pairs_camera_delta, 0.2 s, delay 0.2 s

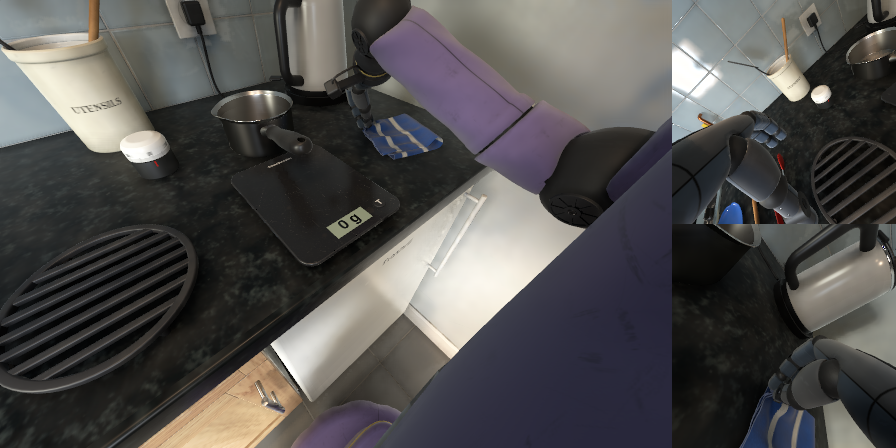R 61 -214 488, 28 55 79, -29 -73 61, 0, tips 15 36 106, 26 43 107, 7 43 107. L -280 -26 110, 0 67 74, 64 57 -51, 83, tips 17 11 104, 26 -92 107, 7 -92 107. Head -40 48. Camera 247, 0 -67 -74

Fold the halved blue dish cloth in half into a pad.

R: position x=+2 y=-8 z=-12 rotation rx=+0.1 ry=+0.0 rz=+0.0 thumb thumb_x=+4 thumb_y=+17 thumb_z=-6 index index_x=+0 index_y=-11 index_z=-6 middle middle_x=+0 middle_y=-6 middle_z=-3 | L: position x=+0 y=+0 z=+0 rotation rx=+0.1 ry=+0.0 rz=+0.0
